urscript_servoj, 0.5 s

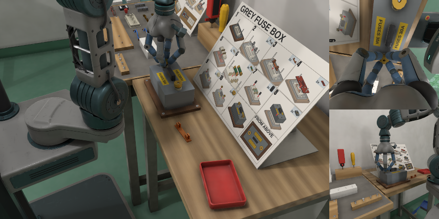R joints 40 -65 -6 113 0 74 -111, 449 18 104, -1 0 -100, -73 69 0, 19, tips 0 -19 156, 19 0 156, 0 19 156, -19 0 156. Torso joints 456. Base. Camera 29 -737 633, 37 66 -65, 87 -49 0
servoj([0.6912, -1.1367, -0.1124, 1.9678, 0.0058, 1.2944, -1.9432])
rq_move(225)
set_thumb([0.000, -0.019, 0.156])
set_index([0.019, 0.000, 0.156])
set_middle([0.000, 0.019, 0.156])
set_ring([-0.019, 0.000, 0.156])
set_torso([0.456])
set_base([0.000, 0.000, 0.0000])

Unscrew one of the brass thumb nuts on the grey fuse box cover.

servoj([0.7347, -1.1890, -0.0907, 1.9422, 0.0116, 1.2928, -2.6804])
rq_move(248)
set_thumb([0.000, -0.012, 0.152])
set_index([0.004, 0.000, 0.149])
set_middle([0.000, 0.004, 0.148])
set_ring([-0.005, 0.000, 0.149])
set_base([0.000, 0.000, -0.0001])
